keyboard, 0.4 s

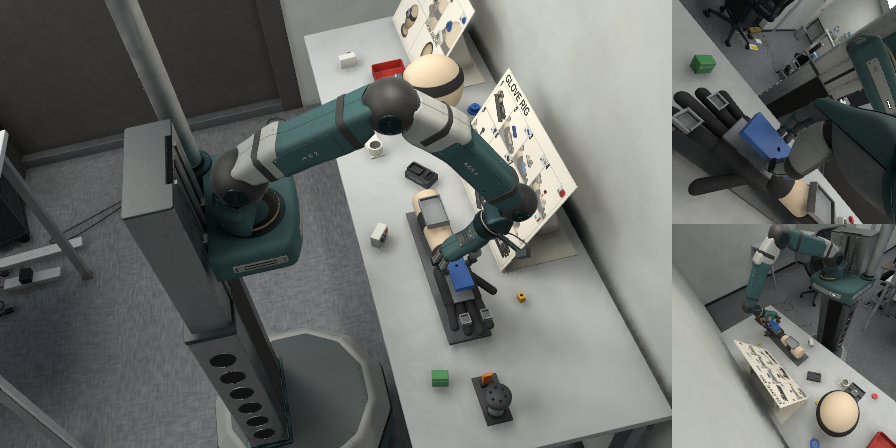R 109 1239 852, -4 98 19, -98 -1 -20, 36, tips 15 20 124, 24 71 125, 7 71 126. Base. Camera 1383, -10 78 62, 99 13 0

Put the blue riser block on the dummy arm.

> f2 s2 j1 x15
